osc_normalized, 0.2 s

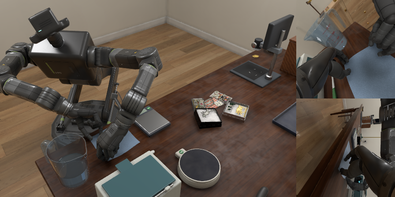R 604 297 14, 50 48 -73, -69 73 1, 16, tips 15 25 124, 15 69 126, 6 43 74, -10 40 66, -22 39 60. L 691 377 15, -1 0 -100, -69 72 0, 22, tips 15 -29 124, 23 -65 125, 6 -66 125, -10 -40 66, -21 -39 60. Camera 1296 601 750, -78 -11 -61, -12 99 -1

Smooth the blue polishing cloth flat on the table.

[0.002, -0.002, -0.026, 0.000, 0.000, 0.000, 0.66, 0.000, 0.000, 0.000, 0.000, 0.000, 0.000, 0.000, 0.000, 0.000, 0.000, 0.000, 0.000, 0.000, 0.000, 0.000, 0.000, 0.000, 0.000, 0.000, 0.000, 0.000, 0.53, -0.006, 0.003, -0.001, 0.000, 0.000, 0.000, 0.000, 0.000, 0.000, 0.000, 0.000, 0.000, 0.000, 0.000, 0.000]
